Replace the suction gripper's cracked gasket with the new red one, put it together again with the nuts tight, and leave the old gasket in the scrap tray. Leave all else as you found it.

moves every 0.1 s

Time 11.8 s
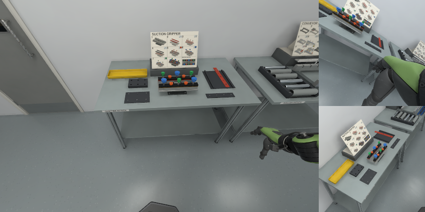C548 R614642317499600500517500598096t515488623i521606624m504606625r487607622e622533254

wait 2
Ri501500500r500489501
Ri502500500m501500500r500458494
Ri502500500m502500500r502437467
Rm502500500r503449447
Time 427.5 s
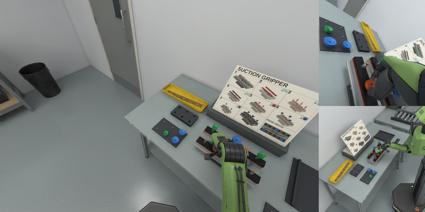C548 R572658320522598499507499600009t510529623i516562624m507545563r490543556e557638229

R502500499499506504500t519546473i510458476
R503500499500507504500
R503500499500506503500
R502500499500504502500
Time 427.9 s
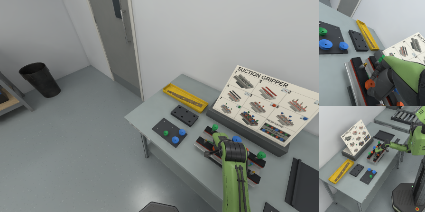C548 R572658320517598498514499599009t510530623i516563624m507545563r490543556e557637229

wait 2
Rt516537484i506467485
Rt506513497i501488497
Rt500499500i500501500
Rt500498500i500502500
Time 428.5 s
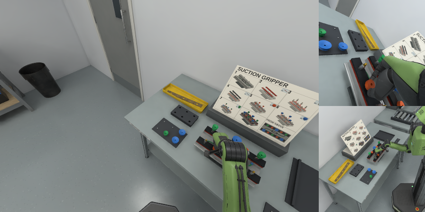C548 R572658320516599498515500599012t509528624i516564625m507545563r490543556e558637229

Rt501497500i500503500
Rt501497500i500503500
Rt503492500i499509500m500499505r500498504
Rt504494500i499511500m500498507r500499505
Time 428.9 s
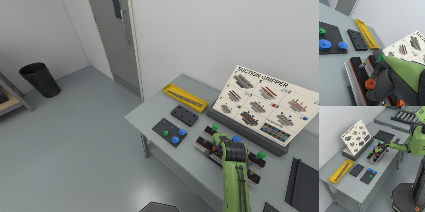C548 R573658320516599497516500599021t511522624i515571625m507545566r490542558e558637229

Ri500506500m500498507r500499505
Rt503500500i500499500m499500506r500499505
R500498500500501500500m499500504r500499505
R501492500501505503500r500499504
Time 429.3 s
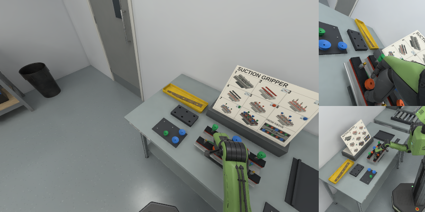C548 R573658320516599497517500599023t515520624i515573625m506543573r490541565e558637229

R501484500502509505500m500500502
R501479500503512507500
R501477500502514508500
R501476500502515508500
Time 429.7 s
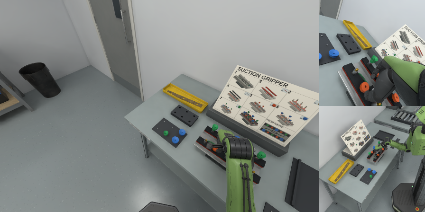C548 R573649320505600499535499594023t515521624i515573625m506543574r490540566e560637232

R501478500502513507500
R501487500501508504500
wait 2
R500500500500500500500
hold
Rt500497501i500505501m500500504
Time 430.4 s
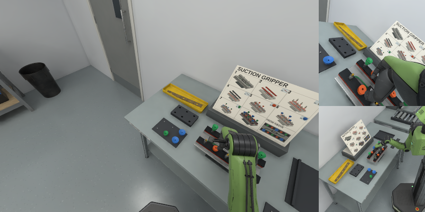C548 R573645320500600500544500590023t515521624i515573625m506543574r490540566e562636236

Rt500487502i502515502m499505522
Rt500476501i505525501m498528544
Rt500472499i505523499m498552545
Rt500479497i507517497m501552526
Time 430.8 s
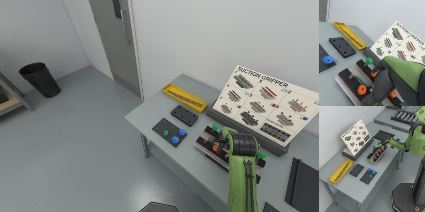C548 R573645320500600500544500590070t515498625i519598627m504568619r490540566e562636236

Rm502537507
Rm502517500
hold
hold
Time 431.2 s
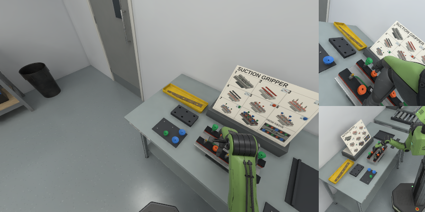C548 R573645320500600500544500590096t515488623i524606624m506605626r490540566e562636236

B493500504
B479500512
B463499522
B451499529
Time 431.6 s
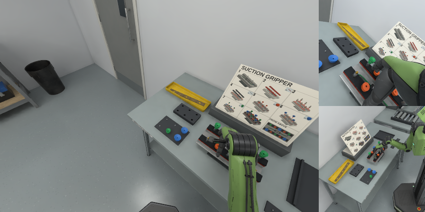C548 R573645319500600500544500590096t515487623i524606624m506606626r490540566e562636234

B445499532
B447499530
B455499527
B469499519
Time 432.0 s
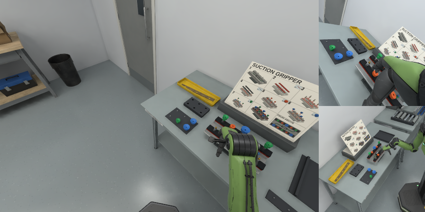C548 R573645320500600501544499590096t515487623i524606624m506606626r490540566e562636237

B486500509
hold
hold
hold
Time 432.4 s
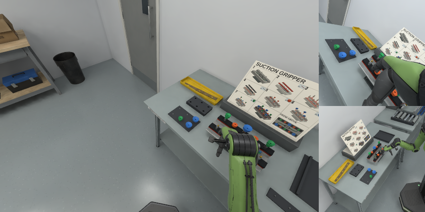C548 R573645320500600500544500590096t515487623i524606624m506606626r490540566e562636235

hold
hold
R496503509500497500500t500513502i500492501m500492500 B500500500
R493508521500494500500t500517502i500488501m500489500
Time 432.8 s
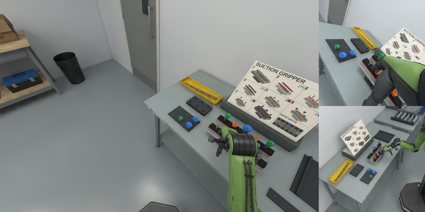C548 R572645321500600500543500591096t515490624i524603625m506604626r490540566e561636237

R488512532500491500500i500487501m500489500
R484514538500489500500t500510500i500489500m500489500
R482515542500488500500t500509500i500489500m500489500
R481516545500488500500t500503500i500491500m500489500
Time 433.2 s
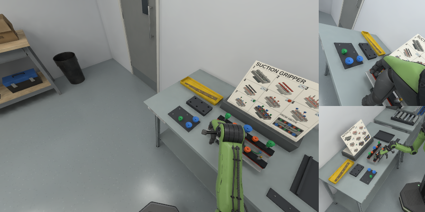C548 R567651335500600500529500596065t515508625i524587626m506589626r490540566e554636247

R481517547501489500500t500503500i500496500m500495500
R481518546501490500500t500502500i500498500m500496500
R479522543501490500500
R477525539501490500500
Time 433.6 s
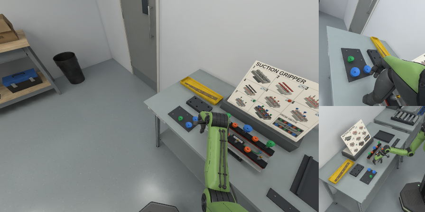C548 R559659354500600500514500599056t515511625i524582626m506582626r490540566e547631261

R476529535501491500500t500502499i500498499m500497499
R477531531501492500500t501512498i499493499m500493498r500500498
R482532524501495500500t500502500i500498500m500499500r500499500
R487530516501497500500t500498500i500502500m500503500
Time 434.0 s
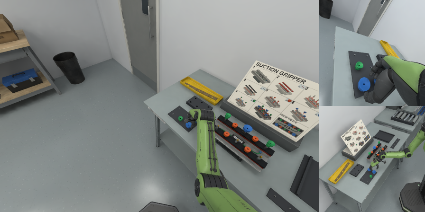C548 R550671367500600500503500600044t515518624i523577625m506577624r490540565e543627270

R494526507r500500501
R497520502m500502500
R500511500
R500504500500500500500
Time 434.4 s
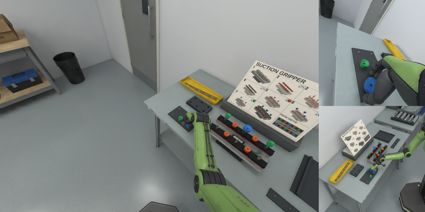C548 R549679369500600500502500600053t515513624i524581625m506581625r490540566e543626272

hold
hold
R500500498
R501500497500501500500
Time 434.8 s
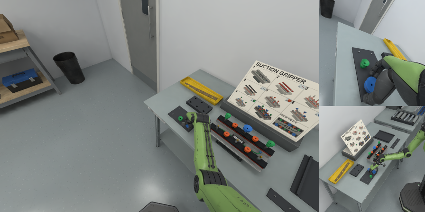C548 R549680369500600500502500600053t515513624i524581625m506581625r490540566e543626272

R501501497
hold
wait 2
Rt500506500i500495500m500495500
hold
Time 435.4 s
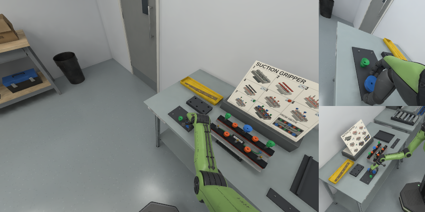C548 R549680368500600500502500600051t515514624i524580625m506580625r490540566e543626271

Ri500495500m500495500
Rt500504500i500496500m500495500
Rt500503500i500496500m500495500
Rt500503500i500496500m500496500
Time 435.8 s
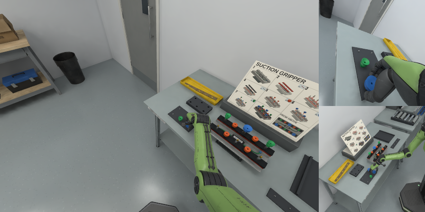C548 R549680368500600500502500600039t515520624i524574625m506573625r490540566e543626271

Rt500503500i500496500m500496500
Rt500504500i500496500m500495500
Rt500499500i500496500m500501500
Ri500499500m500501500
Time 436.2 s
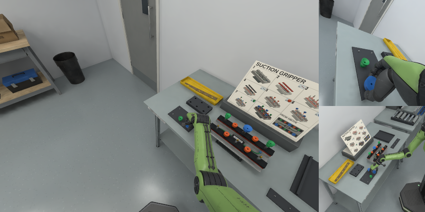C548 R549680368500600500502500600035t515521624i524570625m506571626r490540566e543626271

Rt500506499m500497499
Rt501512498i499497499m500494498r500500497
Rt501509499m500495499
Rt500508499i499496499m500495499r500500497
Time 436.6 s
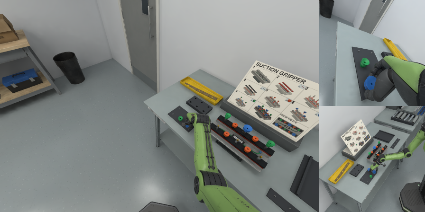C548 R549680368500600500502500600032t515523624i523570625m506570625r490540564e543626271

Rt500509499m500495499r500500497
Rt500510498i500495499m500494498r500500497
Rr500500497
Rt500510498i500494499m500493498r500500497
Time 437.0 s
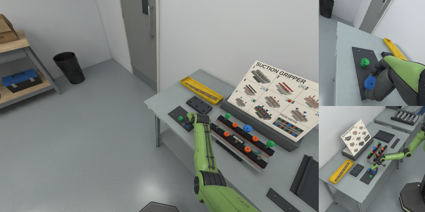C548 R549680368500600500502500600030t515524624i524569625m506570625r490540560e543626271

hold
R500495500500500500500t500510498r500501498
R500488500t500511498r500501498
R502479497
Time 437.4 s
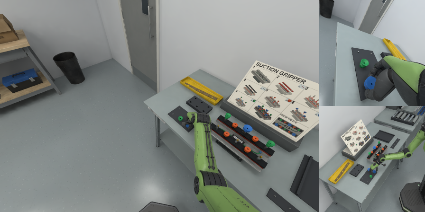C548 R549678368500600500502500600029t515524624i524567625m506568625r490541557e543626271

R505471492500501500500t500512497i499495499m500494498r500501499
R512465485500503500500t500512497m500493498
R520462477500506500500t500513497i499494499r499502499
R527465470500509500500m500492498
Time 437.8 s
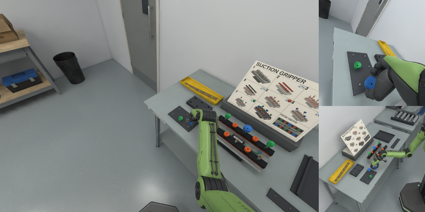C548 R554664362500600501507499600027t515525624i523567625m506568625r490542556e545629267

R533471467500512500500
R538478466499515500500
R541484466499517500500
R542489467499519500500
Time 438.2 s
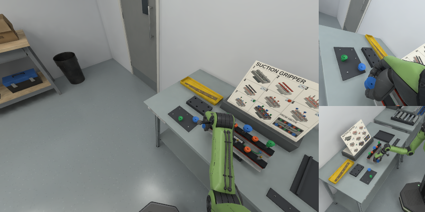C548 R568654349500600501526499596026t515525624i523566625m507567625r489543556e554633257

R542491468499519500500
R540491469499519500500
R538491470500519500500
R536492472500519500500
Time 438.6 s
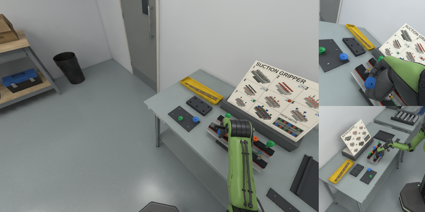C548 R584651336500600501551500586026t515525624i523566625m507567625r489543556e567633247

R534492474500519500500
R532493476499519500500
R531493477499519500500
R529493477499518500500
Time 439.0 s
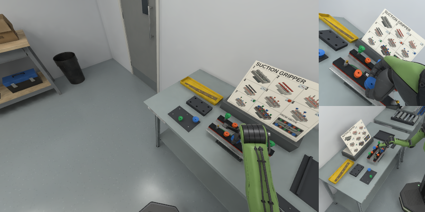C548 R597648326499600501573500569026t515525624i523566625m507567625r489543556e578630241

R527494478499518499500
R526494480500519500500
R525494481500519500500
R523494482499519500500
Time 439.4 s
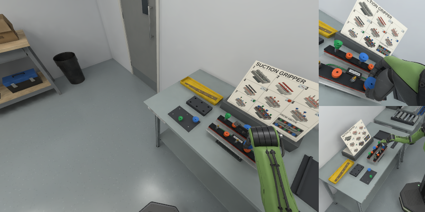C548 R607645317500600501588500547026t515525624i523566625m507567625r489543556e587626236

R521495483499518500500
R520495484500518500500
R519495485500519500500
R518496486500519500500
